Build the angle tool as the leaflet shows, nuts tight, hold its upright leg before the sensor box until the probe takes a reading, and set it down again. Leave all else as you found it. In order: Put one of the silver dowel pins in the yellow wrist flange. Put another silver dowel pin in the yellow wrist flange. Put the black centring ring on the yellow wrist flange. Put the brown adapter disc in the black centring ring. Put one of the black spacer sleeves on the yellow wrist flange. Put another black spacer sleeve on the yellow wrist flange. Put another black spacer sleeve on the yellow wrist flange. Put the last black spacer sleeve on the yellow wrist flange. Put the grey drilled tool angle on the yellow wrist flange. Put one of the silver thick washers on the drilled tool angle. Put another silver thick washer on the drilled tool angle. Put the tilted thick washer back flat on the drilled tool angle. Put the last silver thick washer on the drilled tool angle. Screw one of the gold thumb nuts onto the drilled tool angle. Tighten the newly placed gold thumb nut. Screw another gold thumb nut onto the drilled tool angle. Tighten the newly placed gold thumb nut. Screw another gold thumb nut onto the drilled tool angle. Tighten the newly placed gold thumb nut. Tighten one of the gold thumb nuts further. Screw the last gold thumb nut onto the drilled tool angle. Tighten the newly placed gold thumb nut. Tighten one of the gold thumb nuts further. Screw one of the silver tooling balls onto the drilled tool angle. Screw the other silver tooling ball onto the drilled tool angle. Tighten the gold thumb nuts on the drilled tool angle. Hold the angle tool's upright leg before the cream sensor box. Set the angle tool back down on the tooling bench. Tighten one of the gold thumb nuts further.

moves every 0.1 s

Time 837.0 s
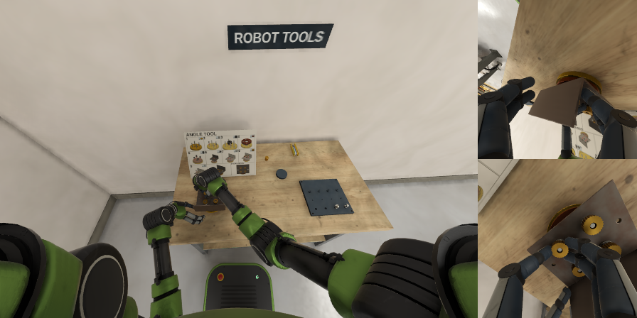C551 R451704351500600500585500447015t500485645i512519646m488515646e525647277 L447700321561577518441529575069t500544645i512458646m488458647e454655217 E500552

hold
hold
R503499498t500514494i500490497m500492497
R504500498500498499500t500505498i500497499m500497499
R504500498500491499500t500499500i500501500m500501500
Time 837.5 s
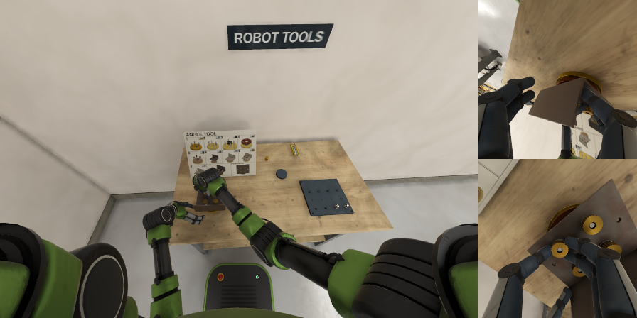C551 R452704351500600500585500447016t500484645i512520646m488516646e525647277 L447701321561577518441529575069t500544645i512458646m488458647e454655217 E500552

R503500498500481499500t500498500i500502500m500502500
R503501498500466499500t500498500i500503500m500504500
R502501498500452500500t500497500i500505500m500504500
R502501498499443500500t500494500m500506500
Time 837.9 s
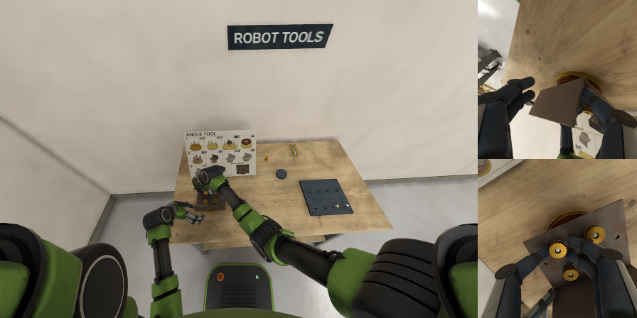C551 R452705351501600500598499481025t500480645i512523646m488520646e524646280 L446701321561577518441529575069t500544645i512458646m488458647e454655217 E500552

R501500498499438501500t500494500i500501500m500505500
R501499498499437501500
R501498498499436501500
R501498498499437501500
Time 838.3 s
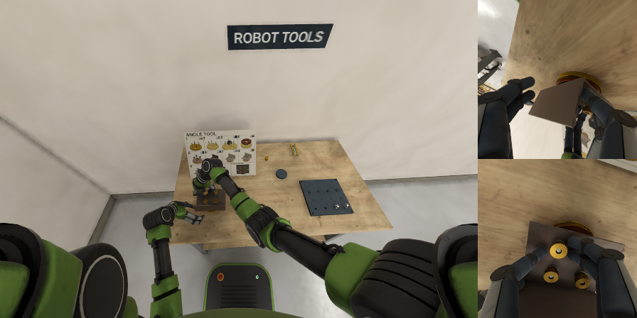C551 R452705350501600500588499547031t500475645i512524646m488523646e520640288 L446701321561577518441529575069t500544645i512458646m488458647e454655217 E500552

R502498498499439501500m500502500
R502498498499448501500i500501500m500502500
R501497497499459500500
R501498497500475500500
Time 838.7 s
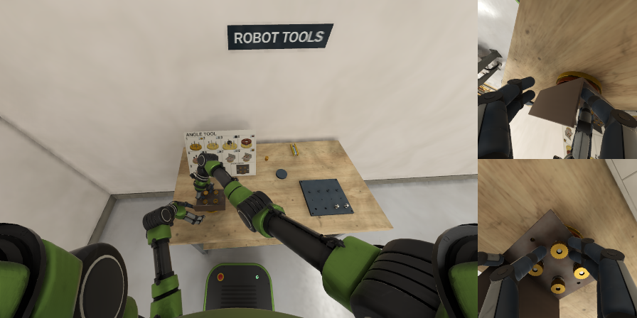C551 R452705350500600500550500586033t500475645i512525646m488525646e513629297 L446701321561577518441529575069t500544645i512458646m488458647e454655217 E500552

R501498497500487500500
hold
hold
hold
hold
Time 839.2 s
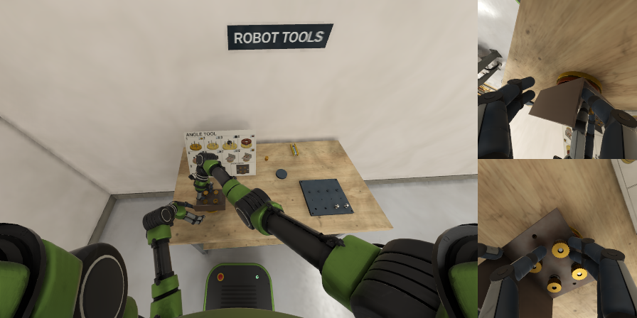C551 R452705350500600500544500590033t500475645i512525646m488525646e511627299 L446700321561577518441529575069t500544645i512458646m488458647e454655217 E500552

R501499501
hold
R501499501
R501499500
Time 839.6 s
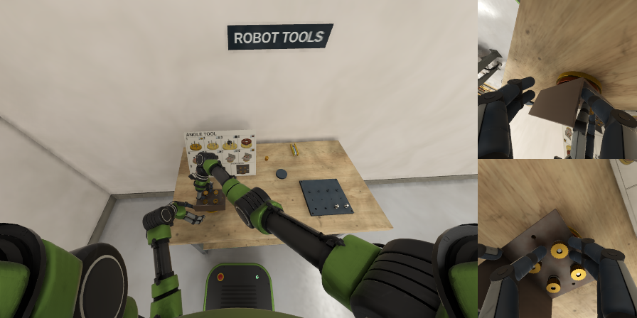C551 R452705350500600500544500590033t500475645i512525646m488525646e511626299 L446701321561577518441529575069t500544645i512458646m488458647e454655217 E500552

hold
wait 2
Rt500504500i500496500m500496500
hold
Rt500504500i500496500
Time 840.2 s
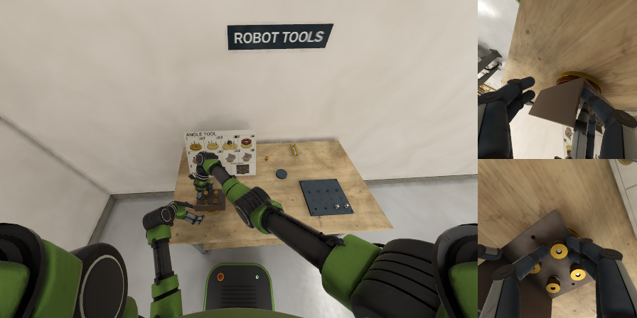C551 R452705350500600500544500590027t500478645i512522646m488522646e511626300 L446700321561577518441529575069t500544645i512458646m488458647e454655217 E500552

Rt500504500i500496500m500496500
Rt500504500i500496500
Rt500504500i500496500m500496500
Rt500504500i500501500m500496500
Rt500499500i500501500
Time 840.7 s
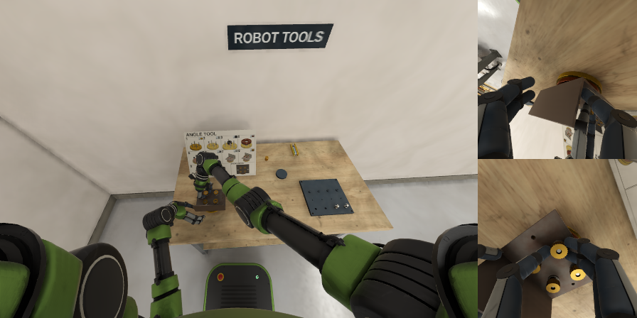C551 R452705350500600500544500590019t500482646i512520647m488518646e511626300 L446701321561577518441529575069t500544645i512458646m488458647e454655217 E500552

R501499499500502500500t500501500i500499500m500501500
R500499499500507500500t500513495i500489497m500491497
R500499499500511500500t500524489i500481493m500483493
R501499499500514500500t500524488i500481493m500482493
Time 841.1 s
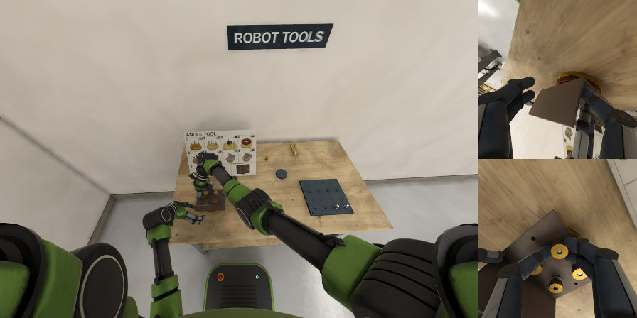C551 R452705350500600500550500586015t500485644i512518646m488516646e512627299 L446701321561577518441529575069t500544645i512458646m488458647e454655217 E500552

R501499500500515500500i500480492m500482492
R501499500500516500500t500523488m500481492
R501499500500516500500t500524488i500479492
R501499500500516501500t500526486i500478490m500480491
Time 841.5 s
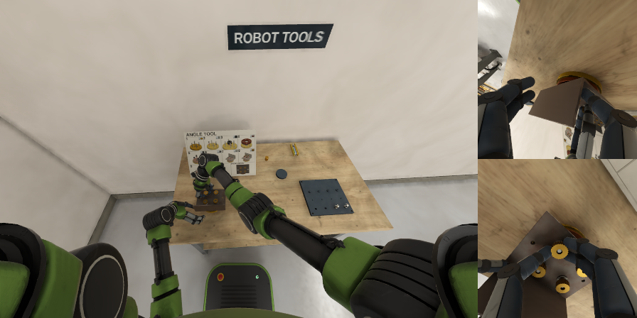C551 R452705350501600500564500577015t500485644i512518646m488516646e514631297 L446700321561577518441529575069t500544645i512458646m488458647e454655217 E500552

R501499500500515501500t500527485i500476490m500478491
R501499500500515500500t500530482i500474488m500476489
R501499500500512500500t500531482i500473488
R501499500500508500500
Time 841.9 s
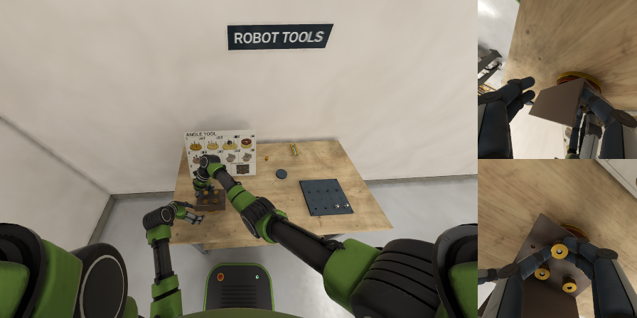C551 R452705350501600500574500567014t500485644i512517646m488515645e516634294 L446700321561577518441529575069t500544645i512458646m488458647e454655217 E500552

hold
hold
hold
R501499500501504500500
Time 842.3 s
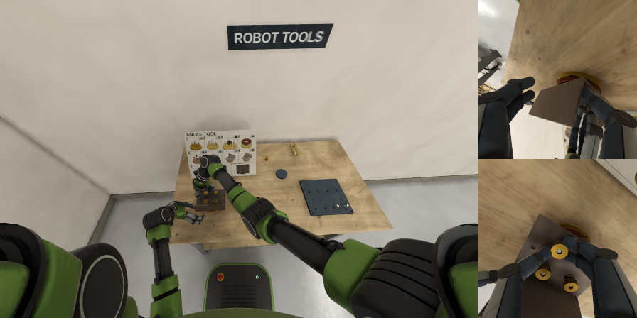C551 R452705350500600500577500564014t500485644i512517646m488515645e517635294 L446700321561577518441529575069t500544645i512458646m488458647e454655217 E500552

R501498500501508500500
R501498500500511500500
R501498500500513501500
R501498501500513501500
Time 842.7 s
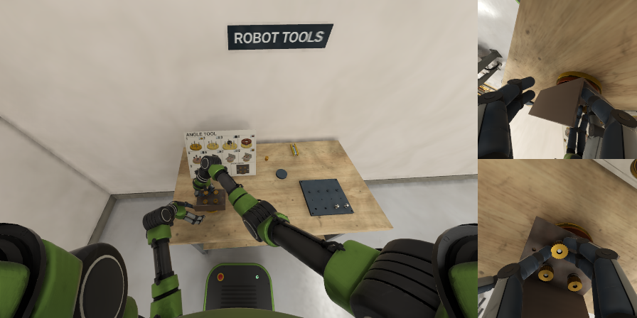C551 R452705350500600500583500555014t500485644i512517646m488515645e518636292 L446701321561577518441529575069t500544645i512458646m488458647e454655217 E500552

R501498500500512501500
R501498500500509500500
hold
hold
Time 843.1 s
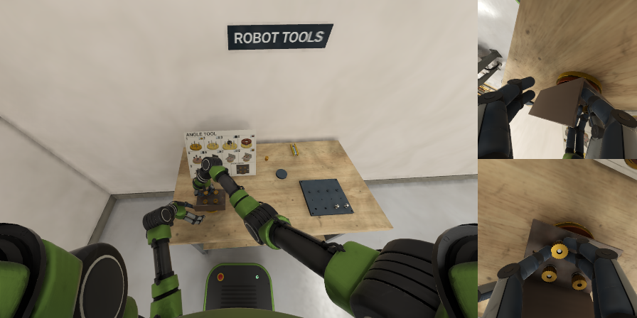C551 R452705350500600500588500547014t500485644i512517646m488515645e519638290 L446700321561577518441529575069t500544645i512458646m488458647e454655217 E500552

hold
hold
R501498500500503501500
R501498500500507500500
R501498501501511500500
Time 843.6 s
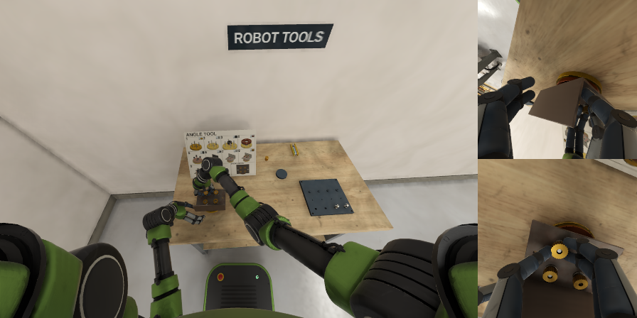C551 R452705350500600499590500543014t500485644i512517646m488515645e519639290 L446701321561577518441529575069t500544645i512458646m488458647e454655217 E500552

R501498501501513500500
R501499501501513500500
R502499500500512501500
R502499500500509501500
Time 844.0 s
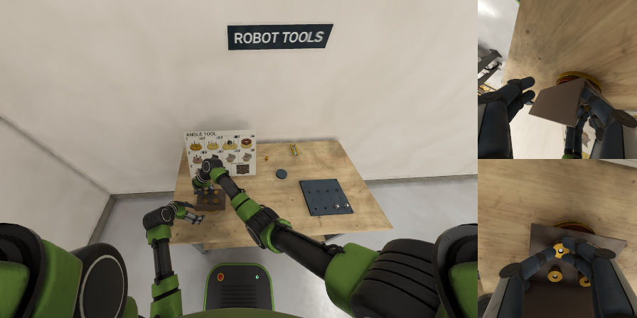C551 R452704351500600500595500532006t500490642i512514645m488512644e521640288 L447700321561577518441529575070t500544646i512458646m488458647e454655218 E500552

R503501500500505500500m500479490
hold
hold
Rt500519490
